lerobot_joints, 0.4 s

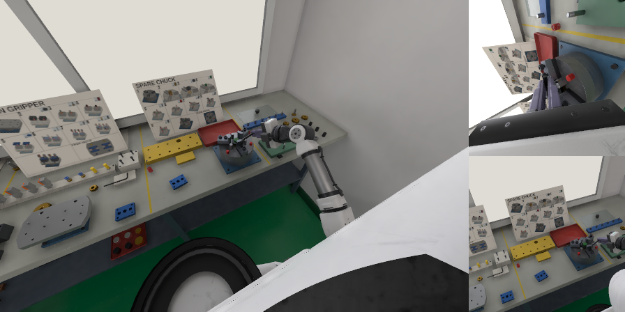R joints 107 63 -74 106 96 -58 60, 687 -351 997, 82 28 -50, -48 -12 -87, 7. Torso joints 665. Base. Head -26 49. Camera 240 -34 1454, 60 -29 -75, -44 -90 0
{"j1.pos": 107.5, "j2.pos": 62.7, "j3.pos": -73.5, "j4.pos": 105.8, "j5.pos": 95.7, "j6.pos": -58.5, "j7.pos": 60.4, "grip.pos": 6, "t1.pos": 665.5, "forward.pos": 0.0, "left.pos": 0.0, "turn_left.pos": 0.0, "pan.pos": -25.8, "tilt.pos": 48.6}

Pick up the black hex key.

{"j1.pos": 107.3, "j2.pos": 62.8, "j3.pos": -73.5, "j4.pos": 105.7, "j5.pos": 95.8, "j6.pos": -58.7, "j7.pos": 60.5, "grip.pos": 20, "t1.pos": 665.5, "forward.pos": 0.2, "left.pos": -0.1, "turn_left.pos": 0.0, "pan.pos": -25.8, "tilt.pos": 48.6}
